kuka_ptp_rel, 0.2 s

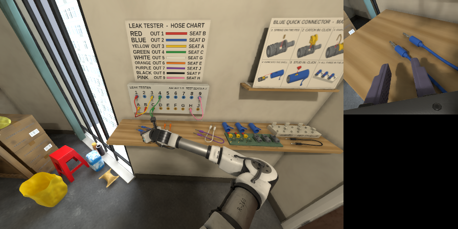R joints 60 84 -95 120 -136 32 44, 812 131 885, 70 57 -44, 63 -78 0, 32. Torso joints 553. Base. Camera 259 -5 1365, 84 -5 -54, -6 -100 0

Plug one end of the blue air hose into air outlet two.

PTP_REL {A1 -3.39, A2 1.52, A3 -0.04, A4 -2.62, A5 2.56, A6 0.32, A7 -0.67}
